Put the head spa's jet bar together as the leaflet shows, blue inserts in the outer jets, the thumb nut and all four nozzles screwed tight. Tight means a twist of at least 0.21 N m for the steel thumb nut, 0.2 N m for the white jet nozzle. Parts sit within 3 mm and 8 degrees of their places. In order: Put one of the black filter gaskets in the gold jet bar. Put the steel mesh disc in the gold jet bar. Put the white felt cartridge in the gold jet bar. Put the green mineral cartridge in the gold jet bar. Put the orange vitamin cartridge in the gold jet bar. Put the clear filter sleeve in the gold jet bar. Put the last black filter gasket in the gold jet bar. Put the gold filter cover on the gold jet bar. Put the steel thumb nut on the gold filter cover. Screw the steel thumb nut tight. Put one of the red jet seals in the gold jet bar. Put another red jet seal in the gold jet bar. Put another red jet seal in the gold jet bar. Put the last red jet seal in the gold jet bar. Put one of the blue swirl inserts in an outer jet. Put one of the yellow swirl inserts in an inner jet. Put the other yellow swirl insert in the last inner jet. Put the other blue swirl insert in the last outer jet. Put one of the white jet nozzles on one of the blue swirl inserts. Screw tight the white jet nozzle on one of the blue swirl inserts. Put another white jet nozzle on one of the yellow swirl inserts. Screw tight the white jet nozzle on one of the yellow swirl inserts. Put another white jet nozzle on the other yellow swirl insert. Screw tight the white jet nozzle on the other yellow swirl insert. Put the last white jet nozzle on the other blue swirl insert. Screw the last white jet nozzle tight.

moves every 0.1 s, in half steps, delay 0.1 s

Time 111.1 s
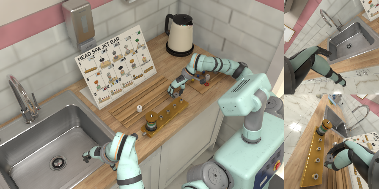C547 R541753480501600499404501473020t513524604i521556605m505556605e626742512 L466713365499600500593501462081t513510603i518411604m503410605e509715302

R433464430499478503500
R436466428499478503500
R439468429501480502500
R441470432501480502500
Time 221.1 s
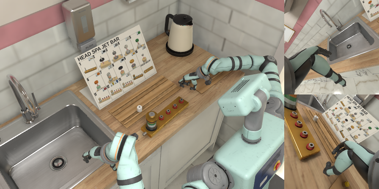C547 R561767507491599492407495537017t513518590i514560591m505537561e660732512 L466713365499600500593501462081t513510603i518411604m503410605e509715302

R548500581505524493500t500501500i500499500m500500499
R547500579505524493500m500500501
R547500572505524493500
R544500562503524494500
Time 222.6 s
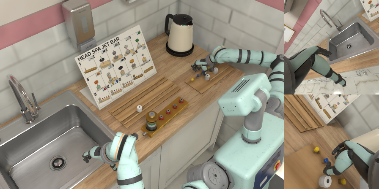C547 R580770538499600499424500565017t514519590i514559591m505537562e671727508 L466713365499600500593501462081t513510603i518411604m503410605e509715302

hold
hold
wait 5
R500510504
R499524507
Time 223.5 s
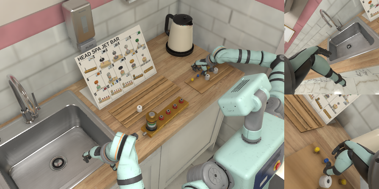C547 R580771538499600499424500565017t514519590i514559591m505537562e671727508 L466713365499600500593501462081t513510603i518411604m503410605e509715302

R502528503
R504524500t500502500i500498500
R503512498t501505500i501496500
R503502498
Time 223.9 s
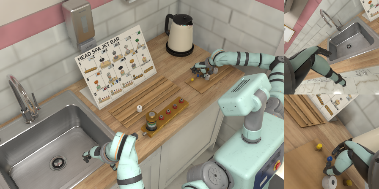C547 R580777539499600499424500565015t514519590i514558591m505537562e671730508 L466713365499600500593501462081t513510603i518411604m503410605e509715302

Ri501496500
R502498499t500502500i500496501
Rt500502500i500496501
Rt500502500i500496500
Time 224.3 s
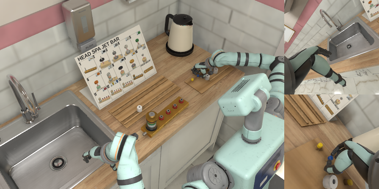C547 R580777539499600499424500565008t514524590i515553592m505537562e671730508 L466713365499600500593501462081t513510603i518411604m503410605e509715302

Rt500503500i500495500
Rt500503500i500495500
R502496499t500499500i500499500
R502486499t500501499i500498498m500500499
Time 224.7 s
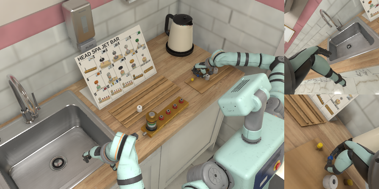C547 R580777539499600499424500565004t514526591i515549592m505537562e671730508 L466713365499600500593501462081t513510603i518411604m503410605e509715302

R500476500t501504497i501496496m500500497
R500470500t501507497i501493496
R498470492i501494497m500500497
R484476472500498500500t501507498i501493498m500500497
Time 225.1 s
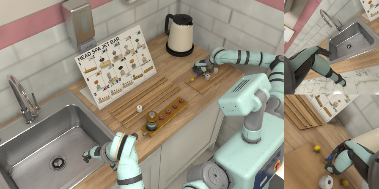C547 R580772539499600499424500565004t515526590i515549591m505537560e671729508 L466713365499600500593501462081t513510603i518411604m503410605e509715302

R469484449500496500500i501493497
R455488431500494500500t501508497m500500497
R446488420500492500500
R441486416500490500500
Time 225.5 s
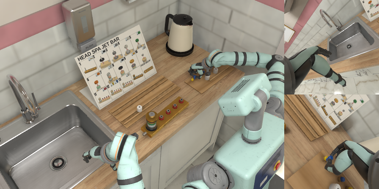C547 R572770527500600499421500562003t515527590i515548592m505537556e666729510 L466713365499600500593501462081t513510603i518411604m503410605e509715302

R441486416500492500500m500500498
R443490415500492500500
R444492417498492501500
R442490418498492501500m500501498
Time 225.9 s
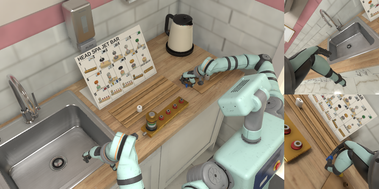C547 R558768508500600500418500557003t515527590i515548591m506537554e652731514 L466713365499600500593501462081t513510603i518411604m503410605e509715302

R441488416498490501500
R440488414500490500500
R440488417500492500500
R442486418498492501500
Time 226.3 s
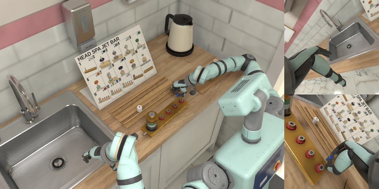C547 R543765488500600499414501551004t515527590i515548591m505538553e627730513 L466713365499600500593501462081t513510603i518411604m503410605e509715302

R445488419499492503500
R448490419501492502500
R451494425500492500500
R460496437498492501500
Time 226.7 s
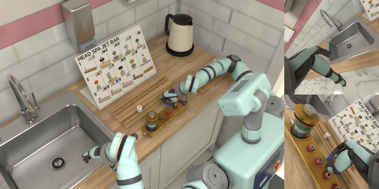C547 R531764472500600500411500546004t515527590i515549592m505538553e613728509 L466713365499600500593501462081t513510603i518411604m503410605e509715302

R471494457499494503500
R482498471
R491504480
R496510489
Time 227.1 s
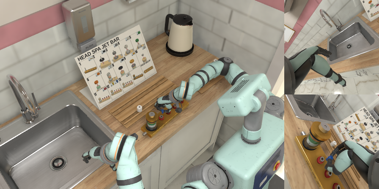C547 R525764463500600499410500543004t515527590i515549592m505538553e602727504 L466713365499600500593501462081t513510603i518411604m503410605e509715302

R500512496
R502508499
hold
hold
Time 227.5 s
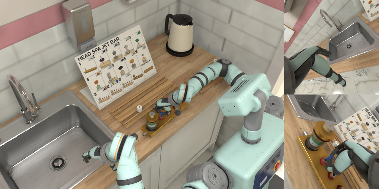C547 R524767462500600499410500543004t515527590i515549592m505538553e601728503 L466713365499600500593501462081t513510603i518411604m503410605e509715302

hold
hold
hold
R505498502
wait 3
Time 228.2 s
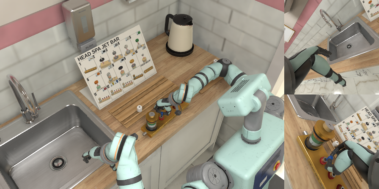C547 R524767462500600499410500543004t515527590i515549592m505538553e601728503 L466713365499600500593501462081t513510603i518411604m503410605e509715302

hold
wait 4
R500504500
R498512501
R499512503
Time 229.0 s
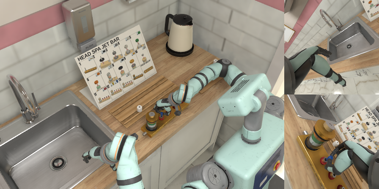C547 R524768462500600499410500543004t515527590i515549592m505538553e601729503 L466713365499600500593501462081t513510603i518411604m503410605e509715302

R501508502
R503504501
hold
hold
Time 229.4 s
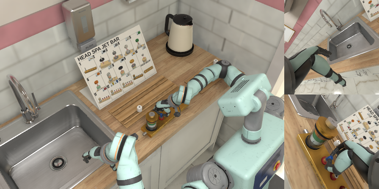C547 R524770462500600499410500543004t515527590i515549592m505538553e601731503 L466713365499600500593501462081t513510603i518411604m503410605e509715302

hold
R503500501
R503504498
R502508499
R502506499t500506498i501494497
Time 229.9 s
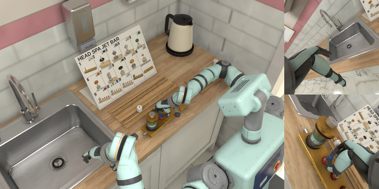C547 R524771462500600499410500543004t515527590i515549592m505538553e601732503 L466713365499600500593501462081t513510603i518411604m503410605e509715302

Rt500502499i500498499
R503498501t500499500i500501500
hold
Rt500498500i500502500
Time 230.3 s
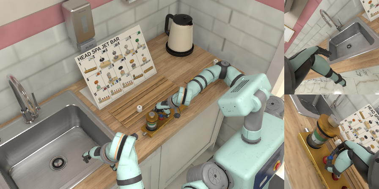C547 R524772462500600499410500543005t515526590i515549592m505538553e601732503 L466713365499600500593501462081t513510603i518411604m503410605e509715302

Rt500497500i500503500
Rt499494500i499508500m500500501
Rt499493501i499508500m500499505
Rt499497500m500498506
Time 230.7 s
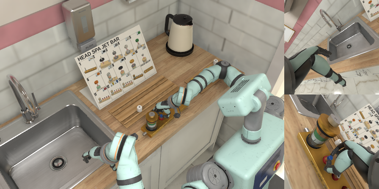C547 R524772462500600499410500543012t514521590i515555592m505538553e601732503 L466713365499600500593501462081t513510603i518411604m503410605e509715302

R502492499m500499506
R503476498m500500505
R508460502
R525466527500502500500m500500502
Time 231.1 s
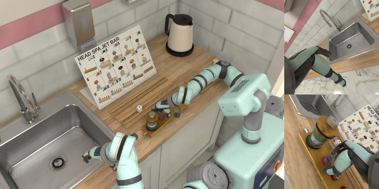C547 R524769462500600499410500543016t514519590i514559592m505536560e601729503 L466713365499600500593501462081t513510603i518411604m503410605e509715302

R544482553500506500500i500501500m500500501
R555492573500508500500e569508532
R557496580499508498500m500500501e575512531
R560500579499510498500
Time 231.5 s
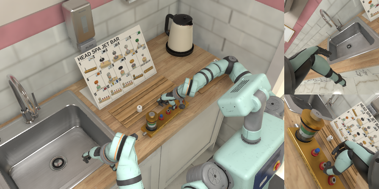C547 R531765472499600499411499546016t514519590i514559592m505536562e611729508 L466713365499600501593501462081t513510603i518411604m503410605e509715302

R563504575502510499500
R558502578502508499500
R554500580500508500500
R555500581500510500500
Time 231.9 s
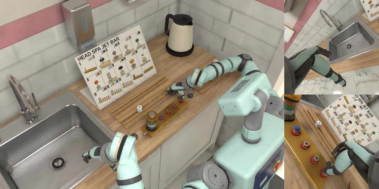C547 R544766490499600499415500552016t514519590i514560592m505536562e630730514 L466713365499600501593501462081t513510603i518411604m503410605e509715302

R557504580500510500500
R556504579502508499500
R555500577502508499500
R555500577500510500500
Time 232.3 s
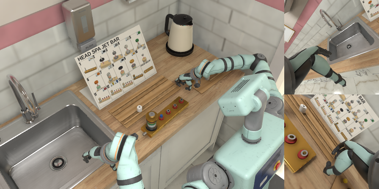C547 R558767510499600500419500558016t514519590i514560592m505536562e651730514 L466713365499600501593501462081t513510603i518411604m503410605e509715302

R554502575500510500500
R550502568500508500500
R544502558500508500500
R532508540
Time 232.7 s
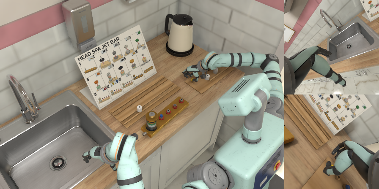C547 R567768525499600499422500563016t514519590i514560592m505536562e661729512 L466713365499600501593501462081t513510603i518411604m503410605e509715302

R518512520502502499500
R506508506
hold
R502498499
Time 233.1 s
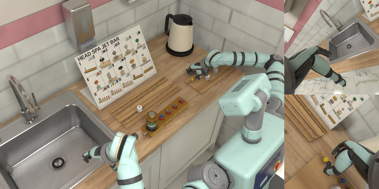C547 R572771530499600499424500565016t514519590i514560592m505536562e664729511 L466713365499600500593501462081t513510603i518411604m503410605e509715302

hold
hold
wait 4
R501508502
R500520504
